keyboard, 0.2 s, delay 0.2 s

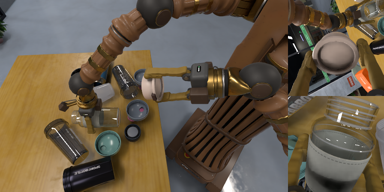R -200 597 305, -5 100 -6, 0 6 100, 91. L 33 316 252, -91 36 22, 34 93 -12, 74. Camera 665, 1 82 58, 100 -1 0

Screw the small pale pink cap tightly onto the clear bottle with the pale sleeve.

R> r14 k3 q8 j1 x9 L> x10
